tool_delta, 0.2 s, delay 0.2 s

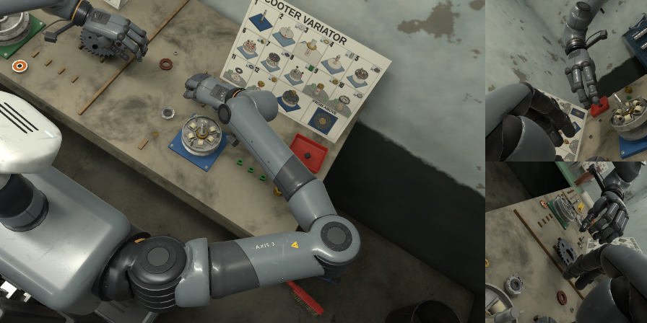R 64 947 559, -3 94 34, -87 -19 45, 85, tips 17 -1 124, 29 101 125, 6 100 125, -13 40 66. L -135 920 667, 52 84 -13, -82 54 21, 31, tips 17 -23 123, 26 -70 124, 6 -71 125, -15 -71 121. Base. Camera 1106, 16 91 38, 99 -17 0

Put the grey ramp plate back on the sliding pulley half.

R483510514505498530492t500502500i500495500m500495500r500500500 L500500500500500500499t500500500i500501500m500500500r500500500
